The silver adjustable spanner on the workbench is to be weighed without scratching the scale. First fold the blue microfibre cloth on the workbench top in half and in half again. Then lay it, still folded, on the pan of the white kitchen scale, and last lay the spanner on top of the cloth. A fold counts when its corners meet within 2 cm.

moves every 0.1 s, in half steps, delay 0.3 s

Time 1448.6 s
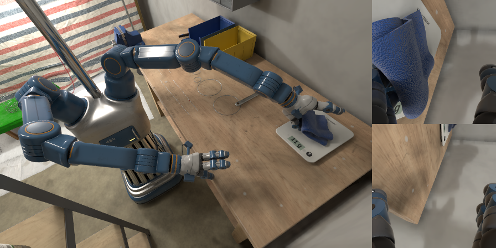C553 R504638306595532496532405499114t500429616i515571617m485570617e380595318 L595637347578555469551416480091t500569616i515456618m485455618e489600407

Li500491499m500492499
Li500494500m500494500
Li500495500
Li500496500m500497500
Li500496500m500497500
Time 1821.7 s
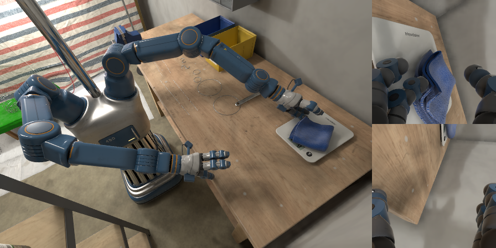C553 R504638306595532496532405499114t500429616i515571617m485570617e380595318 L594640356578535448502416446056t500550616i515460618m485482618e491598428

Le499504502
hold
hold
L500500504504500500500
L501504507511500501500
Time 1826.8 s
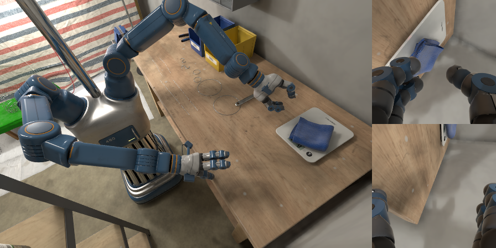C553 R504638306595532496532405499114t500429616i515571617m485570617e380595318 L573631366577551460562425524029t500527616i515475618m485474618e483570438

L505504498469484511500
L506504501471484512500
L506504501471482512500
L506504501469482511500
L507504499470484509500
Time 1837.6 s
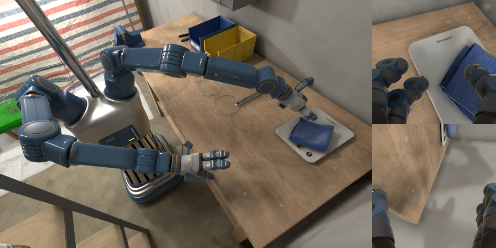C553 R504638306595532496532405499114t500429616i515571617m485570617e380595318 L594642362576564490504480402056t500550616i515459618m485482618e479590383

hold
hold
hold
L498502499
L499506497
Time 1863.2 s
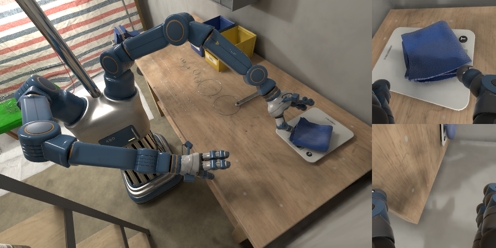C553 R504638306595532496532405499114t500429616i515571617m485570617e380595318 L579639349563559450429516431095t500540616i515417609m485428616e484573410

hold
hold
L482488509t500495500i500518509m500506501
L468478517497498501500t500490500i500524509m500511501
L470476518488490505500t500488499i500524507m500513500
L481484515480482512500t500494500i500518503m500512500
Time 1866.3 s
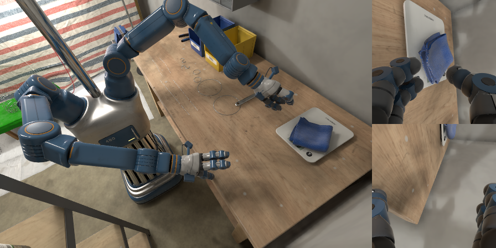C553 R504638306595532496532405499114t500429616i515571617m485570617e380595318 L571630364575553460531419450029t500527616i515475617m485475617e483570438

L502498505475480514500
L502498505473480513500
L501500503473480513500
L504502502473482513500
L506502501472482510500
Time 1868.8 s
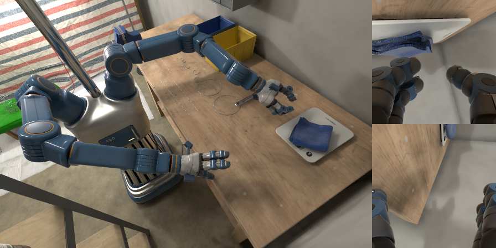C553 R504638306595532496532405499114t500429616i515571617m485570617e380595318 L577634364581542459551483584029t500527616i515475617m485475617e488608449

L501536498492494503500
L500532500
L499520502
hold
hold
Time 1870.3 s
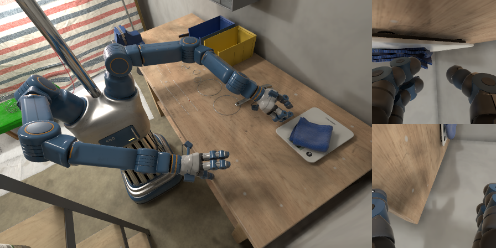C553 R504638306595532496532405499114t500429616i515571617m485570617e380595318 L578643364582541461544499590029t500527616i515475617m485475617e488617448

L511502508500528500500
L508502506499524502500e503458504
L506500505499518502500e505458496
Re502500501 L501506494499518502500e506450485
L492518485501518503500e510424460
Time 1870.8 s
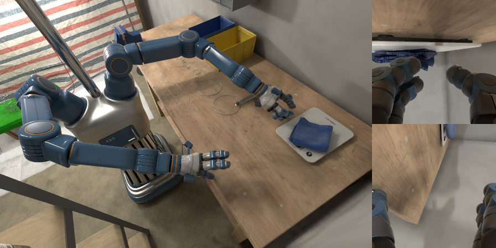C553 R504638306595532496532405499114t500429616i515571617m485570617e380595318 L580644366572541445561500579030t500527616i515475617m485475617e488609450

L504504502500512500500e504398446
L520484522499510497500
L524480528497512496500
L513488518500520500500
L508502511502518501500
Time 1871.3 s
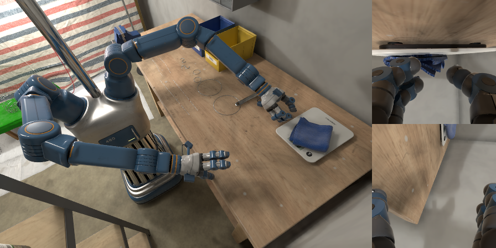C553 R504638306595532496532405499114t500429616i515571617m485570617e380595318 L582646365564541435571500570030t500527616i515475617m485475617e489590439

L506504505502514501500
L501504503500510500500
L500500500500504500500
hold
hold
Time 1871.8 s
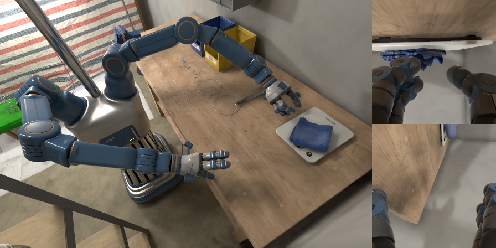C553 R504638306595532496532405499114t500429616i515571617m485570617e380595318 L584644368554541426581500559030t500527616i515475617m485475617e489587431

L497478501
L497456501503500499500
L493450501511502492500
L487460500521506486500
L485474499527508483500
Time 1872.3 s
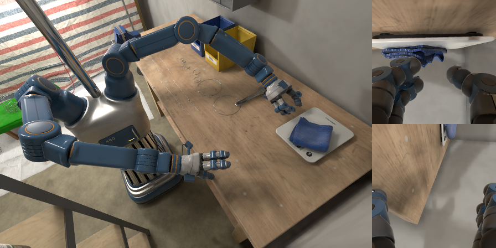C553 R504638306595532496532405499114t500429616i515571617m485570617e380595318 L585640368554541427580499559030t500527616i515475617m485475617e489584430

L485486499529510479500
L484492501529510479500
L484494501529508479500
L483494498529508479500
L483494498528510481500
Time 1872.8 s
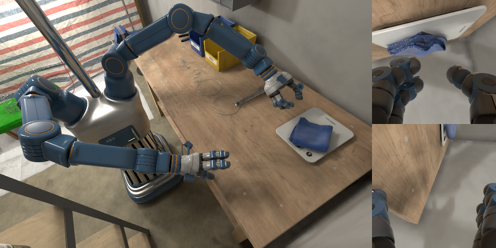C553 R504638306595532496532405499114t500429616i515571617m485570617e380595318 L581633368557549434582472550030t500527616i515475617m485475617e485573430

L484494501528510481500
L484494501529508479500
L484494501528508481500
L484494501530508482500
L483494498531508480500
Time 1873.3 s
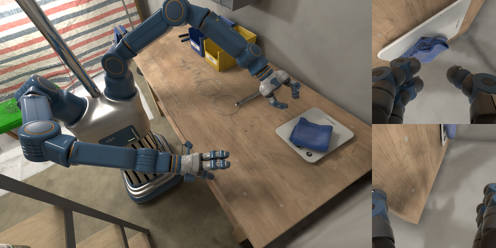C553 R504638306595532496532405499114t500429616i515571617m485570617e380595318 L576632368562554443577445531030t500527616i515475617m485475617e482566431

L483494498529510479500
L483494502528510481500
L486494501528508481500
L485494499528508481500
L489496499528510481500
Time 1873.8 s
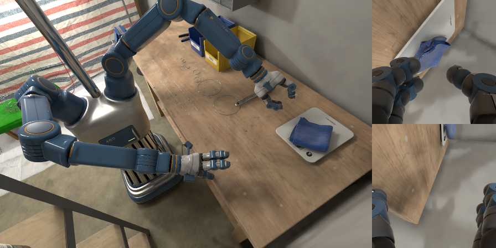C553 R504638306595532496532405499114t500429616i515571617m485570617e380595318 L572630368568557453567426507030t500527616i515475617m485475617e479562431

L494496499530512482500
L498500499529512484500
L505500498529512484500
L511502497530512486500
L517504498532514487500
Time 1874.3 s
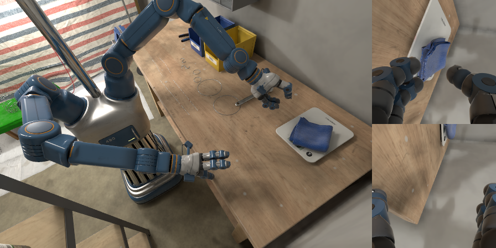C553 R504638306595532496532405499114t500429616i515571617m485570617e380595318 L570629367573556461552417479030t500527616i515475617m485475617e477559428

L521506495531516489500
L527508496531516489500
L531506496531516489500
L531506496530516491500
L530504495530516491500
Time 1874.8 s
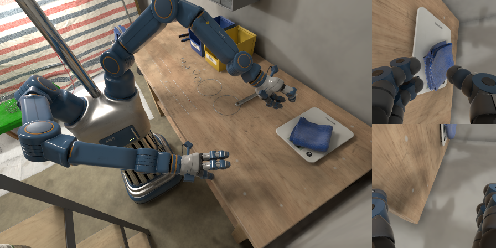C553 R504638306595532496532405499114t500429616i515571617m485570617e380595318 L575631366575557467537422449030t500527616i515475617m485475617e477559417

L530506495531516489500
L531506496532516490500
L533508497531516492500
L531506496530516491500
L529506497528514490500
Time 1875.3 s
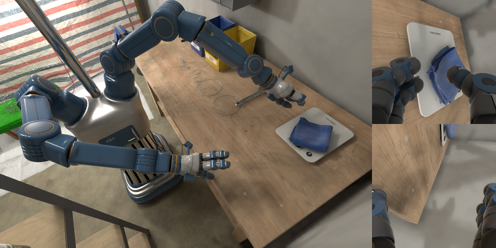C553 R504638306595532496532405499114t500429616i515571617m485570617e380595318 L584633365575559472520439424030t500527616i515475617m485475617e477565400

L526504498525512491500
L520504497520510492500
L514504499514508496500
hold
L501500503503500499500
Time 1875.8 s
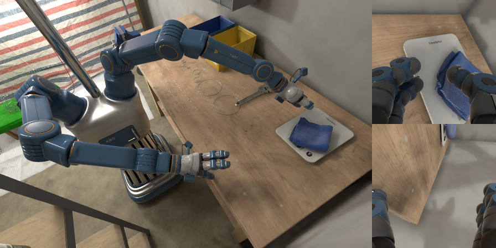C553 R504638306595532496532405499114t500429616i515571617m485570617e380595318 L591635363577560477505459409030t500527616i515475617m485475617e478576391

L499498502
hold
hold
hold
hold
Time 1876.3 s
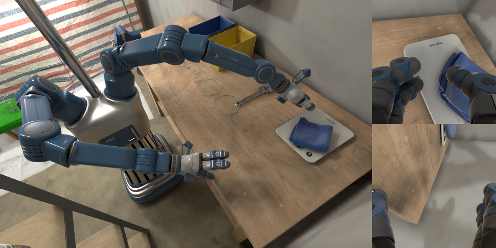C553 R504638306595532496532405499114t500429616i515571617m485570617e380595318 L592635363577560478503462408030t500527616i515475617m485475617e479577391

hold
L499500502
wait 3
Lt500511501i500493500m500506500
Lt500512501
Lt500512501i500493500
Lt500512500i500493500m500504500
Lt500512499i500492500
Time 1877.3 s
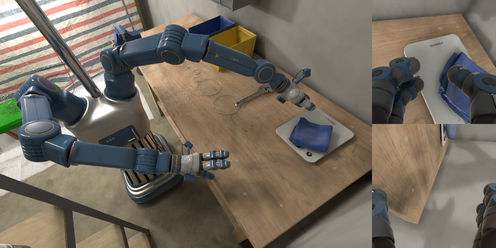C553 R504638306595532496532405499114t500429616i515571617m485570617e380595318 L592635363577560478503462408036t500533616i515471617m485478618e479577391

Lt500510499i500492500m500502500
Li500493500
hold
Lt500502500
Li500499500
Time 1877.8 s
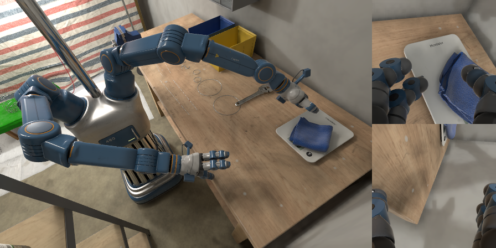C553 R504638306595532496532405499114t500429616i515571617m485570617e380595318 L592635363577560478503462408053t500548616i515462617m485481618e479577391

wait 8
L502506496
L502514492
L503522490
L503524490
L504524488
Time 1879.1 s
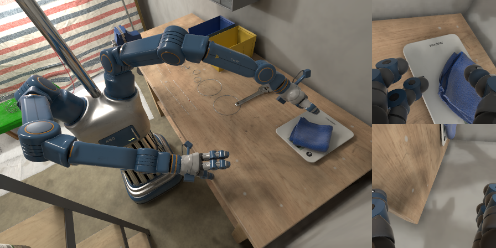C553 R504638306595532496532405499114t500429616i515571617m485570617e380595318 L592637362577560478503462408056t500549616i515460617m485482617e479579390

L504522488
L504520488
L502518492
L500510496
hold
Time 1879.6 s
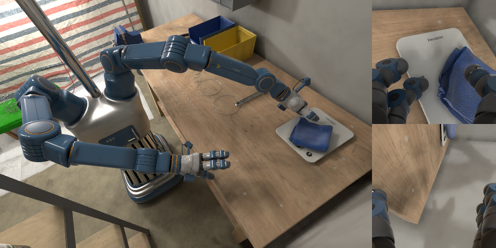C553 R504638306595532496532405499114t500429616i515571617m485570617e380595318 L594643359577560478503462408056t500549616i515460617m485482617e480586388

hold
hold
L499498497
L499498493
L498498490
L497498489
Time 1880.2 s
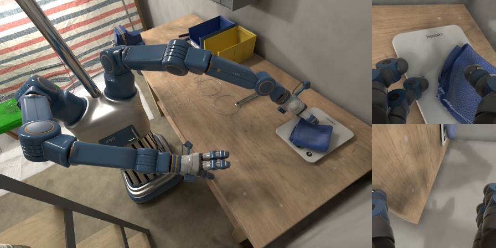C553 R504638306595532496532405499114t500429616i515571617m485570617e380595318 L594644358577560478503462408056t500549616i515460617m485482617e480588388

L498500490
L498500490
L497496492498502499500
L498492495
L499488497
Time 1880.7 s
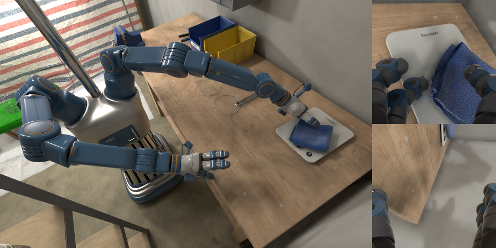C553 R504638306595532496532405499114t500429616i515571617m485570617e380595318 L593644355577560478503462408056t500549616i515460617m485482617e480589386

L498490495
L498490495
L498490495
L499488497
L497490496
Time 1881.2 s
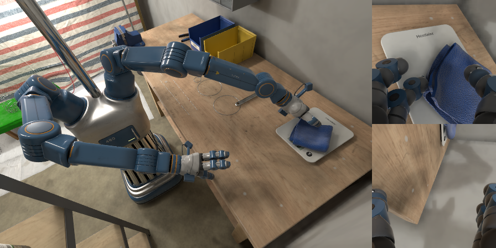C553 R504638306595532496532405499114t500429616i515571617m485570617e380595318 L593642354577559477502461408056t500549616i515460617m485482617e479588385

L498490495
L498490495
hold
hold
hold
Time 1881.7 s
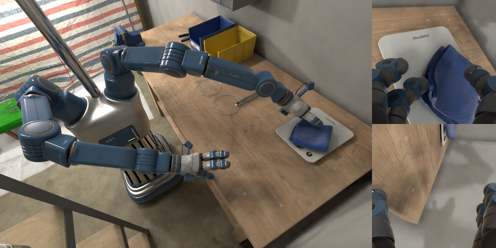C553 R504638306595532496532405499114t500429616i515571617m485570617e380595318 L593639352577559477502461408056t500549616i515460617m485482617e478588384

hold
hold
L501502507
L502504510
L501504514502498501500
L501504514
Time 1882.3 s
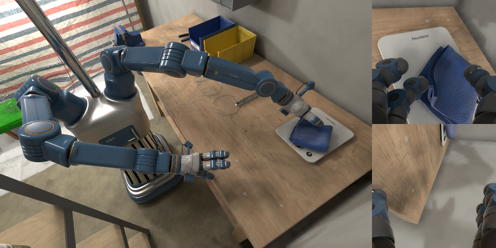C553 R504638306595532496532405499114t500429616i515571617m485570617e380595318 L593640353577559477502461408056t500549616i515460617m485482617e479587385

L501504514
L503502515
L503502515
L502500517e506490514
L502500517e504488518
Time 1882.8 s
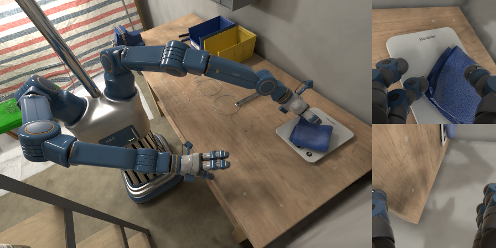C553 R504638306595532496532405499114t500429616i515571617m485570617e380595318 L593641357577560478503462408056t500549616i515460617m485482617e479587386

L501500516
L499498515
L498494517
L496496516
L496496512
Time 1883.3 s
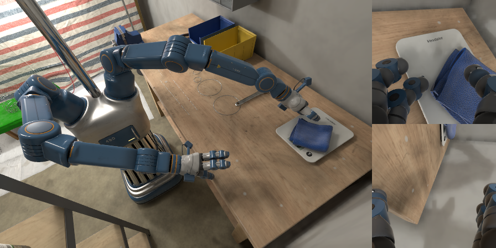C553 R504638306595532496532405499114t500429616i515571617m485570617e380595318 L594641361577560478503462408056t500549616i515460617m485482617e480584390

L497498505
hold
hold
L484484509t500497500i500503500m500493500
L467470515497498501500t500492500i500508500
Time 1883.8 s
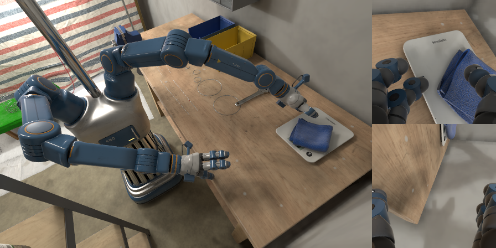C553 R504638306595532496532405499114t500429616i515571617m485570617e380595318 L593641363577560478503462408056t500549616i515460617m485482617e481582391

L461468513485492503500t500488500i500512500m500493500
L463478510476486508500t500488500i500512500
L471484507472484510500t500488500i500505500
L475488500470484509500t500488500i500505500
L477490501469484508500t500498499i500502499m500501499
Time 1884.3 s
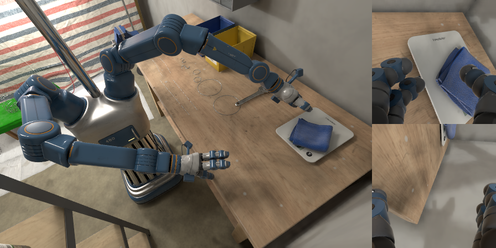C553 R504638306595532496532405499114t500429616i515571617m485570617e380595318 L586635366577560476510453412045t500540616i515468618m485476617e477568397

L477490501468484510500t500495498i500507498m500505498
L478490502469484511500t500496500i500503500m500499500
L479492500470484509500t500495499i500502499m500502499
L477492501470484509500t500492497i500504498m500505498
L478490502468484510500t500498501i500500501m500498501
